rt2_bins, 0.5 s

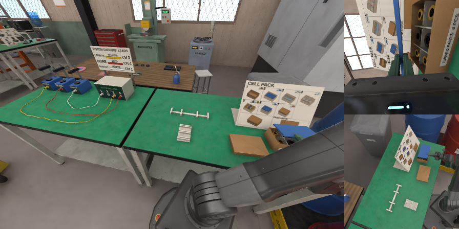R 546 -246 125, 88 42 -21, -16 -15 -98, 7. Base. Camera -103 48 602, 59 44 -68, 60 -80 0

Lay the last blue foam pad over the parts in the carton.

0 125 123 118 130 133 129 255 128 128 128
